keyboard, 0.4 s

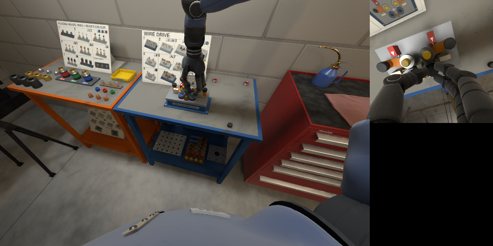R 35 424 561, 0 100 0, 79 0 -61, 11, tips 0 -18 176, 15 15 178, -15 16 178. Base. Camera 535, 0 77 63, 100 0 0

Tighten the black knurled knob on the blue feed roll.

> d2 w1 e42 x11 thumb 0 -2 1
